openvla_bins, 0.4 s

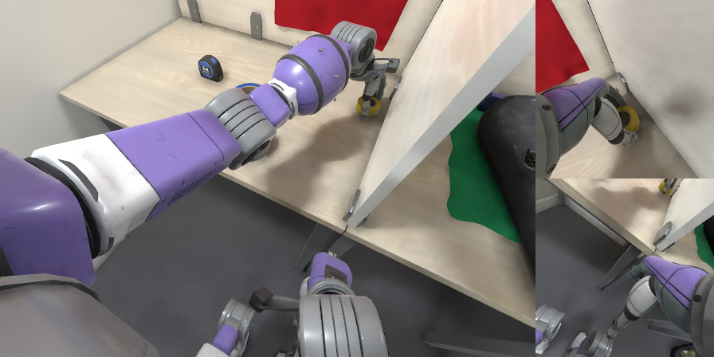R 80 211 415, -11 69 72, 46 -61 65, 96, tips 15 -12 123, 21 106 124, 4 106 125, -13 107 122. L 283 -203 598, 26 63 74, -59 70 -39, 52, tips 16 -12 124, 22 -78 126, 4 -81 126, -12 -77 122. Camera 435, 0 -53 -85

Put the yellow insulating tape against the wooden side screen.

128 128 128 128 128 128 255 128 128 128 128 128 128 128 128 128 128 128 128 131 130 130 128 128 128 100 128 128 128 128 128 128 128 128 128 128 128 128
